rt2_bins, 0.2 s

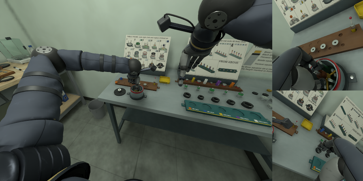R 495 7 270, 0 0 -100, 100 5 0, 96, tips 15 -12 123, 21 106 124, 4 106 125, -13 107 122, -28 104 102. L 590 244 77, 3 -5 -100, -86 -52 0, 9, tips 15 -29 124, 16 -61 126, 6 -44 71, -10 -40 63, -21 -40 56. Camera 129 36 448, 71 33 -62, 42 -91 0

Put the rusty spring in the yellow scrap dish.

0 128 128 128 128 128 128 0 128 128 128 128 128 128 128 128 128 128 128 128 128 128 128 128 128 149 128 127 127 255 128 128 128 128 128 128 128 128 127 128 128 127 128 128 127
